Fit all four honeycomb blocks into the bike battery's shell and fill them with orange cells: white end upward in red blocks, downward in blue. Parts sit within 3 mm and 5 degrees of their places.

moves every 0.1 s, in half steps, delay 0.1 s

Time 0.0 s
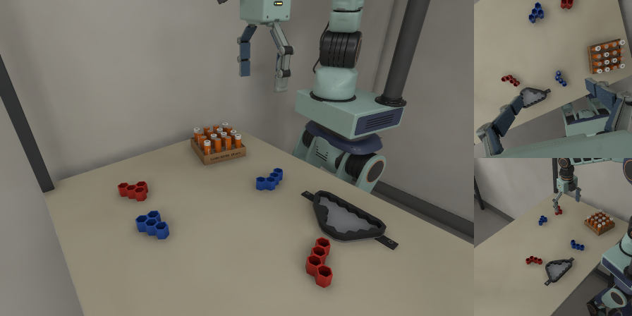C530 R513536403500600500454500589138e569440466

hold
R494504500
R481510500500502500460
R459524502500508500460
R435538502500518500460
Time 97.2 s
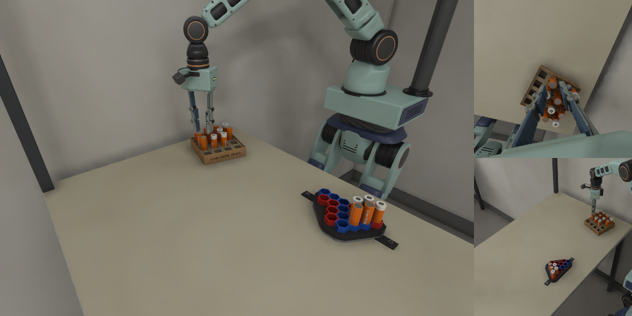C530 R472584456501600500406501533032e546470471

R500500500
hold
hold
R500512500
R500526500
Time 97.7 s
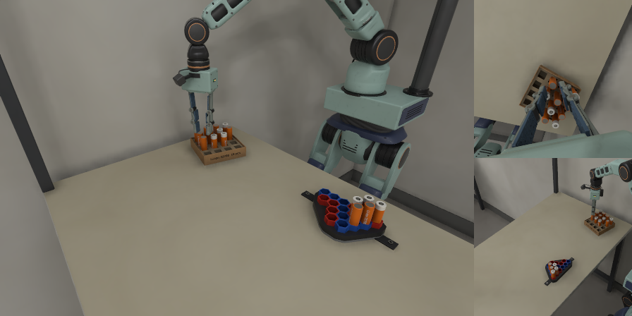C530 R472584456500600500406500533032e546470471

R500528500
R498518499
R500510500
hold
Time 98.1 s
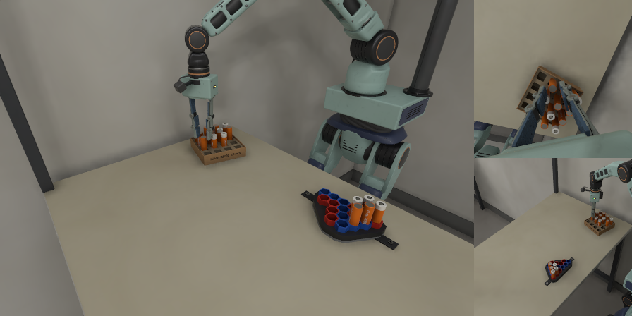C530 R472589456500600500406500533032e544472471

R500502500
hold
R500500500500500500479
R500500500
hold
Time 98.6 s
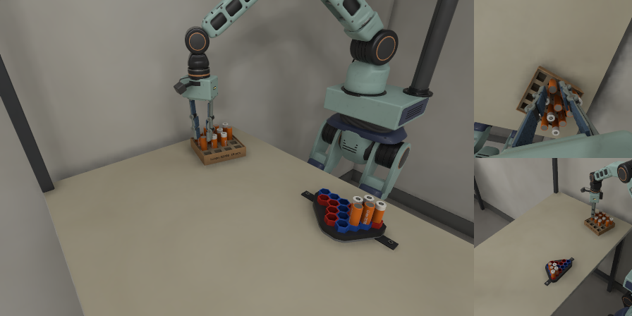C530 R472590456500600500406500533032e544472470

hold
hold
hold
hold
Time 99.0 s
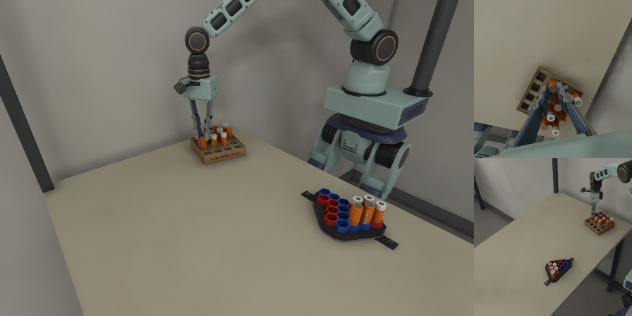C530 R472590456500600500406500533020e544472470

hold
R500486500
R500470500
R501452498
R506446494
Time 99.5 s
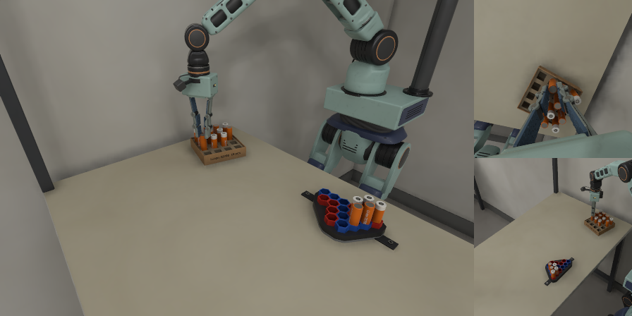C530 R472587456500600500406500533020e545471471

R525456475
R546472453
R562486435
R569496427
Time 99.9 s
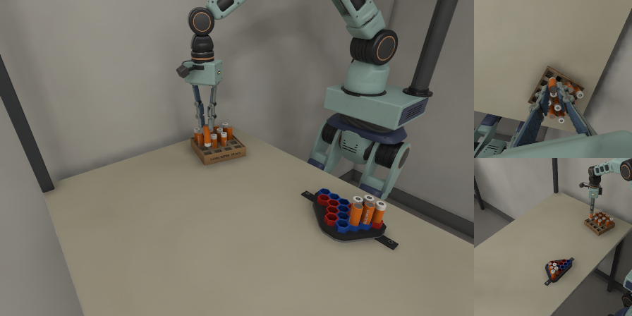C530 R477578450500600500406500533020e552465470

R572500422
R574500423
R574500423
R574500423
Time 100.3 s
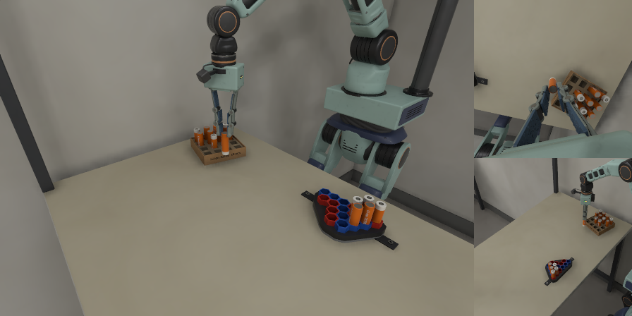C530 R493577434500600500406500533020e561459464

R574500423
R575500422
R575500422
R574500423498500499500
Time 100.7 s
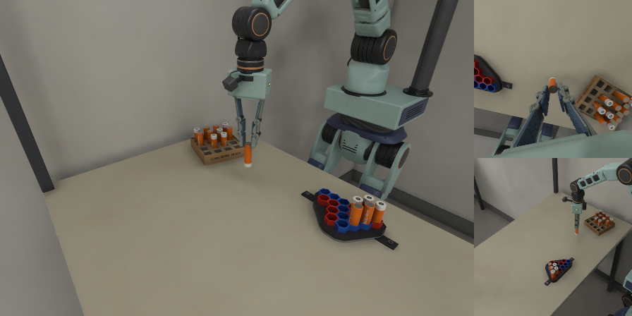C530 R510577417500600501406500533020e569457458

R574500423
R572500422
R572500422
R575500422e535506463
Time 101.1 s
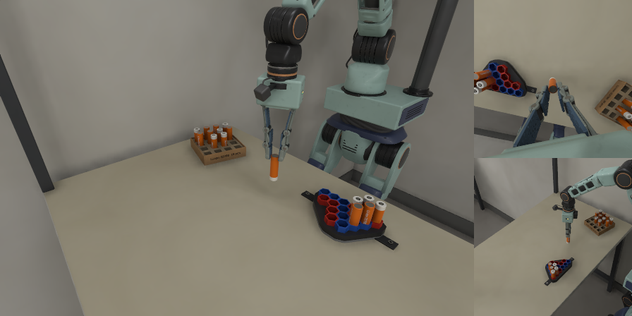C530 R526577400500600500406500533020e576457452

R575500422
R573502425
R573504425
R571508424
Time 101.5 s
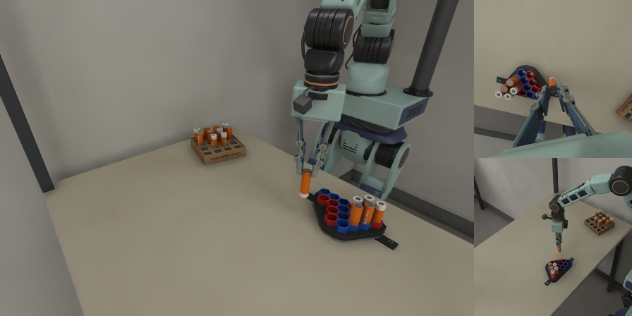C530 R543578383500600500406500533020e583459444

R562512435
R551514449
R534512465
R520508479
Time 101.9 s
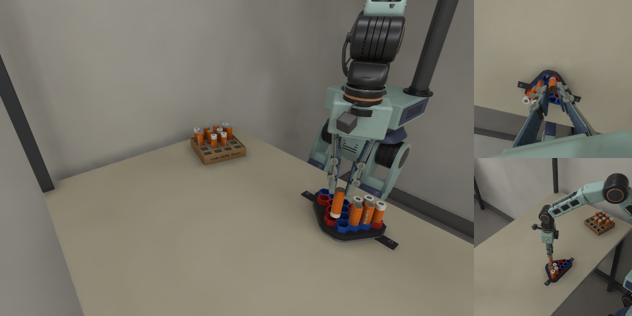C530 R556580369500600501406500533020e588463436

hold
R501500498
hold
hold
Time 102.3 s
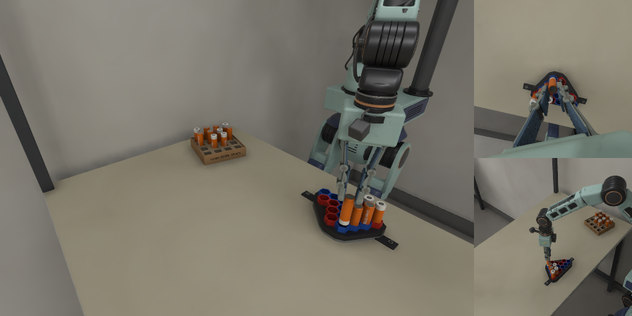C530 R559581366500600500406500533020e589464434

hold
R499500502
R499504502
R499506502
R499508502
R499510502
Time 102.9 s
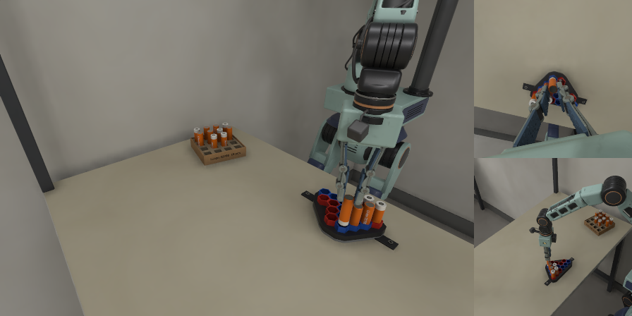C530 R559582366500600500406500533020e588464434

R500510500
R500510500
R500510500
R500510500
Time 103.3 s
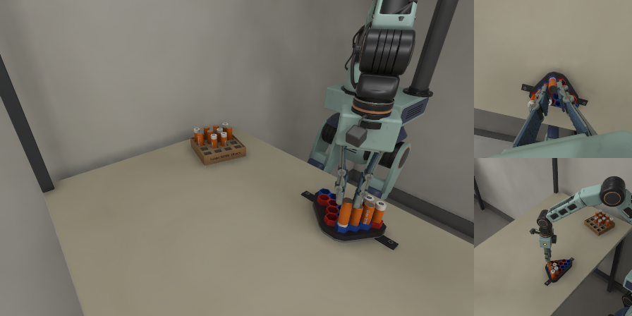C530 R559584367500600500406500533020e588465433

R500510500
R500508500
R500504500
hold
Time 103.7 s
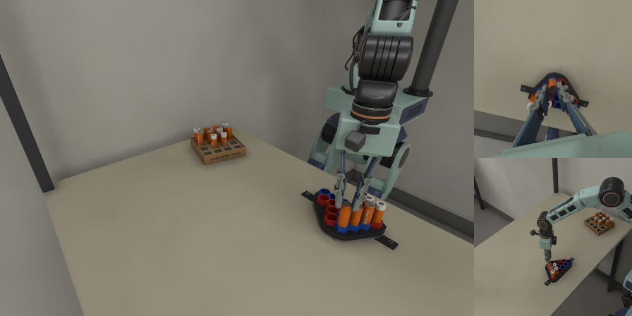C530 R559586367500600500406500533020e588466433

hold
R500500500500500500512
hold
hold
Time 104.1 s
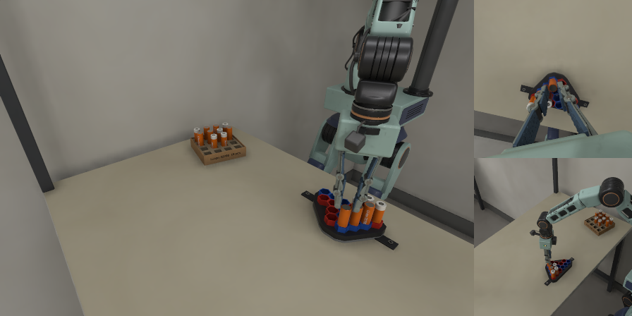C530 R559587367500600500406500533028e588466433

hold
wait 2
R499486502
R495472508
R479460530
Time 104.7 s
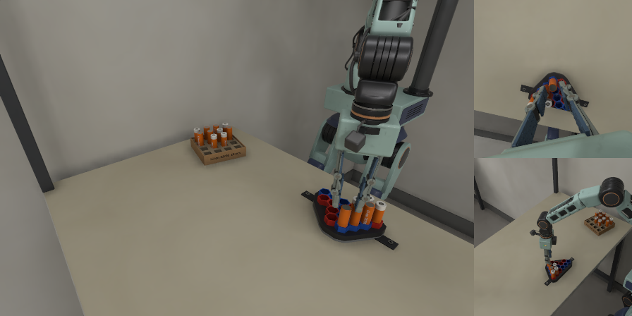C530 R559586367500600500406500533032e588466433

R463458552
R448468572
R442482582
R437490586
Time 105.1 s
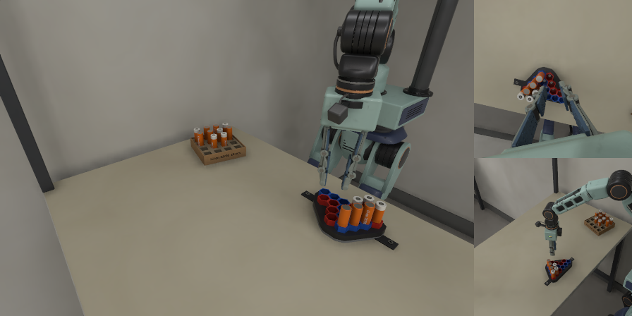C530 R551577377500600500406500533032e586459442

R440496585502500501500
R440498585
R439498587
R440498585
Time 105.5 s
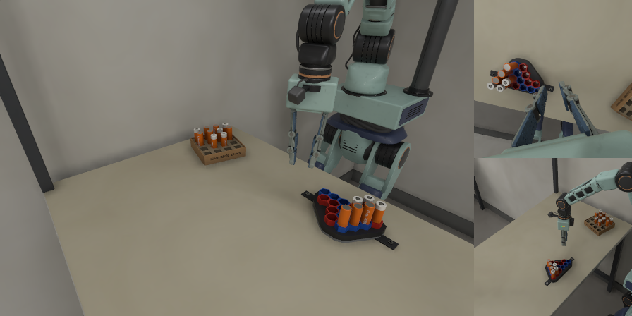C530 R537576396500600500406500533032e582454452

R437500586
R437500586
R439498587
R439498587
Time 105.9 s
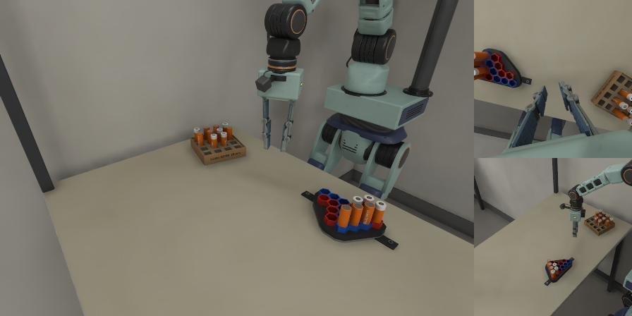C530 R524576415500600500406500533032e577452460

R439500587
R441500583
R437498586
R437500586
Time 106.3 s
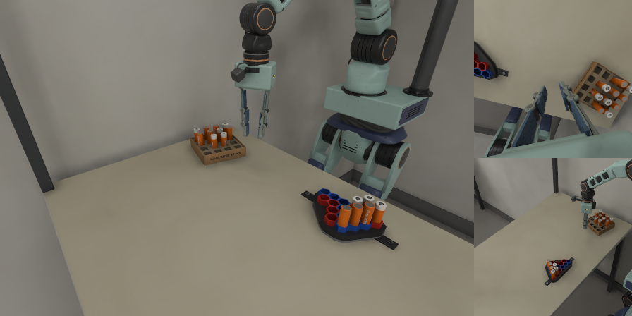C530 R510576434500600500406500533032e572452467

R439504587e471512520
R440508585
R443516580
R452526566
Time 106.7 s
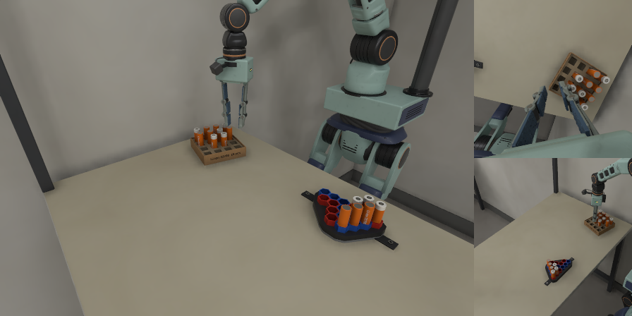C530 R496576452500600500406500533032e564454472

R466536547
R482532524
R493524507
R500512500
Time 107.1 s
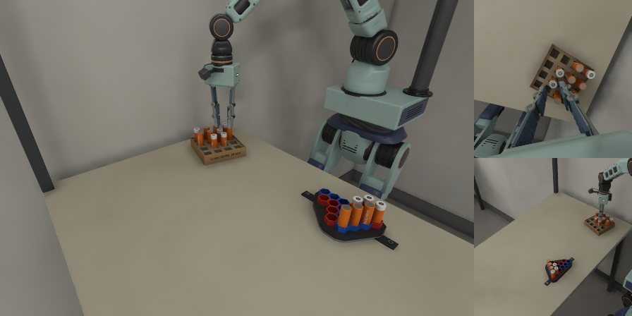C530 R488583464500600500406500533032e557459475

hold
hold
hold
hold
R500514500
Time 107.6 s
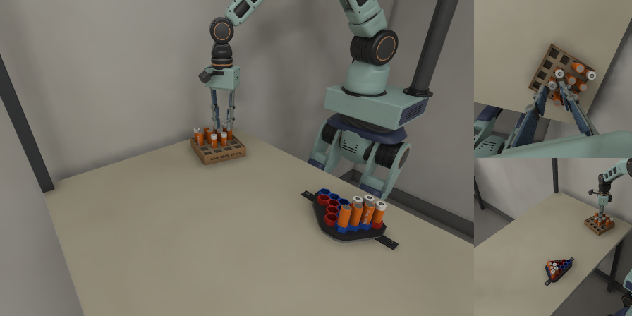C530 R488585464500600500406500533032e556459475

R500526500
R501526498
R500520500
R500510500
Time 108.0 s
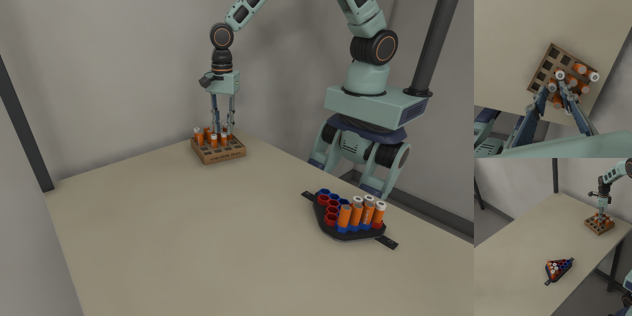C530 R488589463500600500406500533032e554461474

R500504500
hold
R500500500500500500479
hold
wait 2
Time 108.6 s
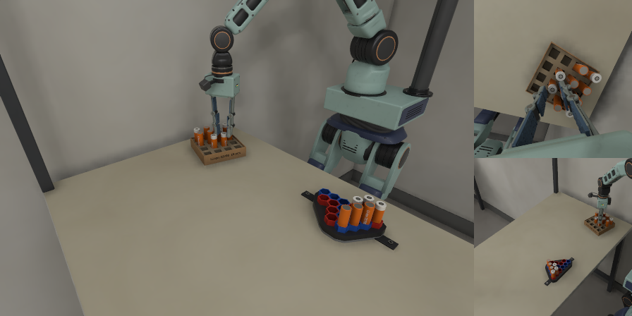C530 R488590463500600500406500533032e553462474

hold
hold
hold
hold
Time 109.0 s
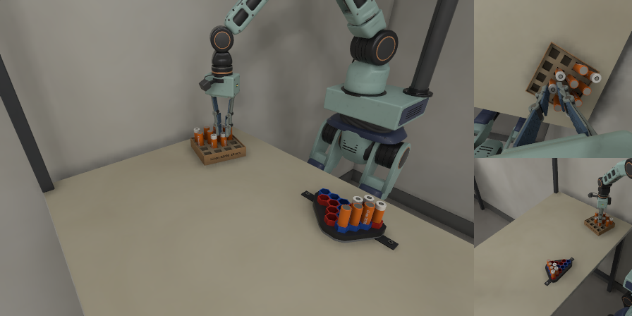C530 R488590463500600500406500533020e553462474

hold
hold
R502486501
R502470501
R502452497
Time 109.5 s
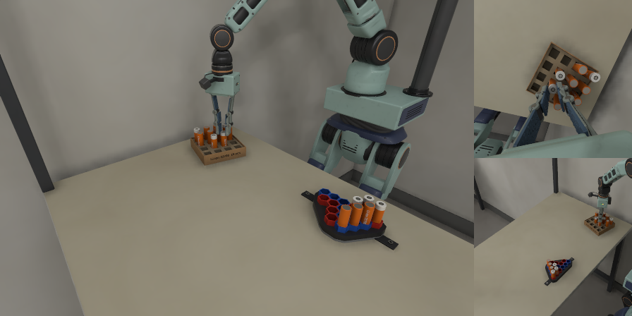C530 R488588464500600500406500533020e554461474

R505444492
R527456472
R549476451
R563488433
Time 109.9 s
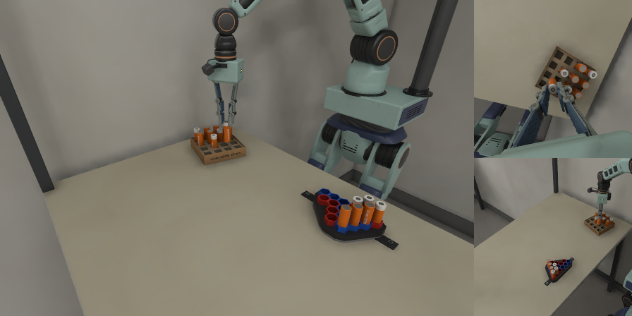C530 R492578459499600500406500533020e560456475

R573496425
R576500423
R576500420
R576500420
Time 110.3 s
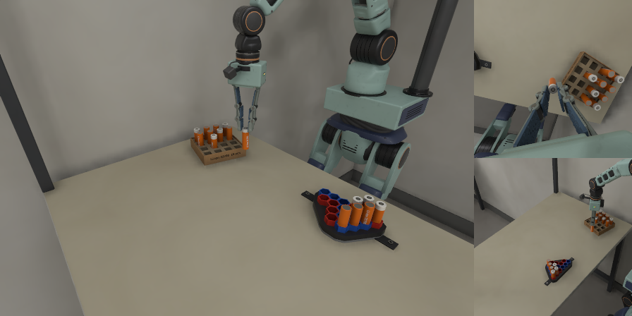C530 R508577443499600500406499533020e570452470

R575500422
R576500423
R575500422
R575500422
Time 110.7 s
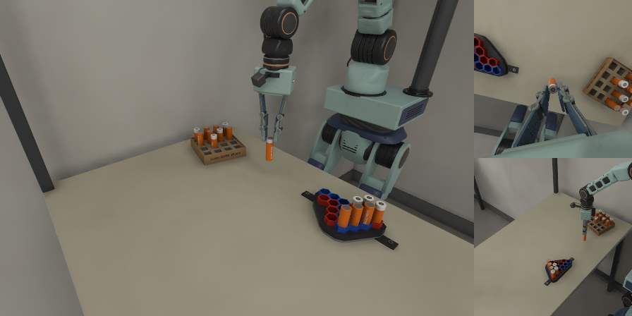C530 R525577426499600500406499533020e578449465

R576500420
R575500424
R575502424e529504469
R576502420
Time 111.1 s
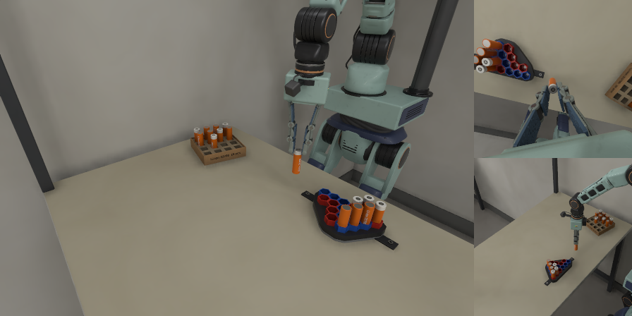C530 R542578409499600501406499533020e584449460

R576500420
R574502423498500499500
R575506424
R566510432
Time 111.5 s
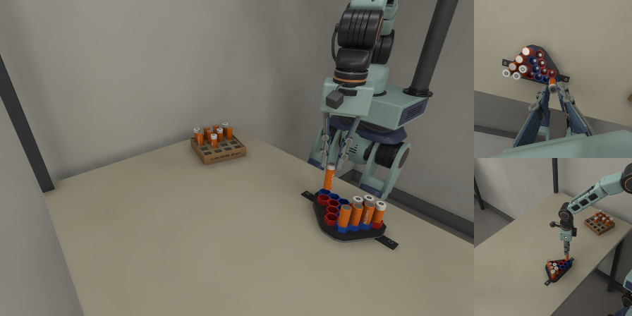C530 R559578391500600500406499533020e590451452

R553514446
R534512465
R521508478
R509502489
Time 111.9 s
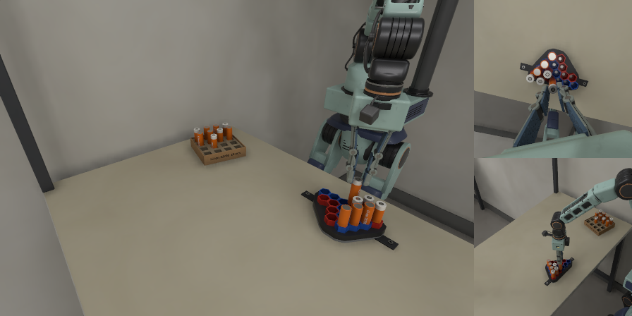C530 R569581381500600500406500533020e594455445

hold
hold
hold
hold
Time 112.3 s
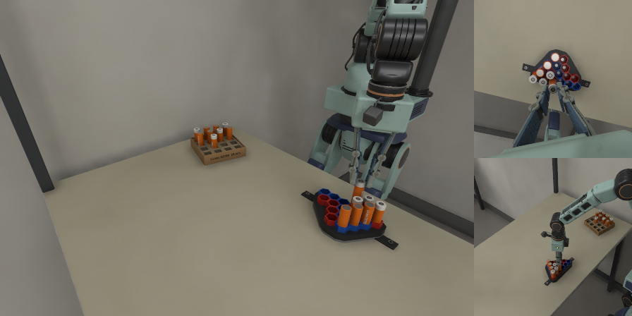C530 R570581380500600500406500533020e594455444

hold
R499504502
R497506501
R497508501
R500510500
R500510500
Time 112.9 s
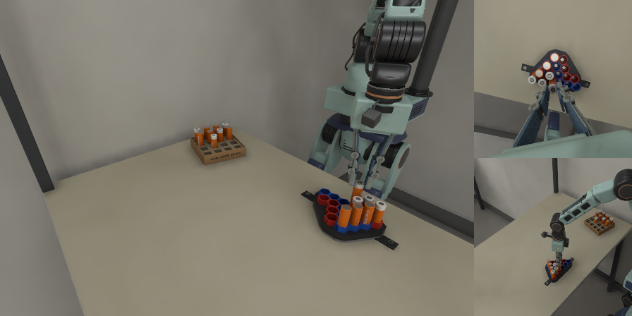C530 R570582380500600500406500533020e593456444

R500510500
R500510500
R500510500
R500510500
